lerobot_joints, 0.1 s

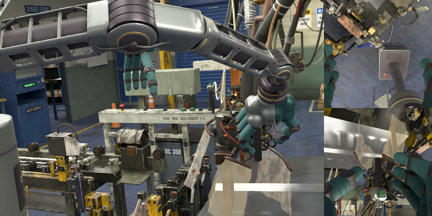R joints 26 70 35 54 -16 49 -165, 973 -150 396, 27 58 -76, -91 42 0, 72, tips 0 -51 232, 37 49 235, 0 49 235, -37 49 235. L joints 0 28 -2 95 -22 58 100, 695 288 575, 0 0 -100, 0 -100 0, 202, tips 0 120 232, 37 -117 234, 0 -117 234, -37 -117 234. Torso joints 430. Camera 221 -1235 769, 33 93 -18, 93 -35 -9
{"right_j1.pos": 26.2, "right_j2.pos": 70.4, "right_j3.pos": 35.2, "right_j4.pos": 53.6, "right_j5.pos": -16.2, "right_j6.pos": 49.2, "right_j7.pos": -164.9, "right_grip.pos": 36, "right_thumb_x.pos": 0.0, "right_thumb_y.pos": -51.2, "right_thumb_z.pos": 231.6, "right_index_x.pos": 36.8, "right_index_y.pos": 48.9, "right_index_z.pos": 234.9, "right_middle_x.pos": 0.0, "right_middle_y.pos": 48.9, "right_middle_z.pos": 234.9, "right_ring_x.pos": -36.8, "right_ring_y.pos": 48.9, "right_ring_z.pos": 234.9, "left_j1.pos": 0.5, "left_j2.pos": 28.3, "left_j3.pos": -2.4, "left_j4.pos": 94.9, "left_j5.pos": -22.5, "left_j6.pos": 57.8, "left_j7.pos": 99.6, "left_grip.pos": 100, "left_thumb_x.pos": 0.0, "left_thumb_y.pos": 119.6, "left_thumb_z.pos": 231.8, "left_index_x.pos": 36.8, "left_index_y.pos": -116.9, "left_index_z.pos": 234.5, "left_middle_x.pos": 0.0, "left_middle_y.pos": -116.9, "left_middle_z.pos": 234.5, "left_ring_x.pos": -36.8, "left_ring_y.pos": -116.9, "left_ring_z.pos": 234.5, "t1.pos": 430.0}

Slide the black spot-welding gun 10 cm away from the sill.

{"right_j1.pos": 25.8, "right_j2.pos": 70.8, "right_j3.pos": 35.1, "right_j4.pos": 53.1, "right_j5.pos": -16.3, "right_j6.pos": 49.2, "right_j7.pos": -164.8, "right_grip.pos": 36, "right_thumb_x.pos": 0.0, "right_thumb_y.pos": -51.8, "right_thumb_z.pos": 231.7, "right_index_x.pos": 36.9, "right_index_y.pos": 49.2, "right_index_z.pos": 235.1, "right_middle_x.pos": 0.0, "right_middle_y.pos": 49.3, "right_middle_z.pos": 235.1, "right_ring_x.pos": -36.9, "right_ring_y.pos": 49.3, "right_ring_z.pos": 235.1, "left_j1.pos": 0.5, "left_j2.pos": 28.3, "left_j3.pos": -2.4, "left_j4.pos": 94.9, "left_j5.pos": -22.5, "left_j6.pos": 57.8, "left_j7.pos": 99.6, "left_grip.pos": 100, "left_thumb_x.pos": 0.0, "left_thumb_y.pos": 119.6, "left_thumb_z.pos": 231.8, "left_index_x.pos": 36.8, "left_index_y.pos": -116.9, "left_index_z.pos": 234.5, "left_middle_x.pos": 0.0, "left_middle_y.pos": -116.9, "left_middle_z.pos": 234.5, "left_ring_x.pos": -36.8, "left_ring_y.pos": -116.9, "left_ring_z.pos": 234.5, "t1.pos": 430.0}
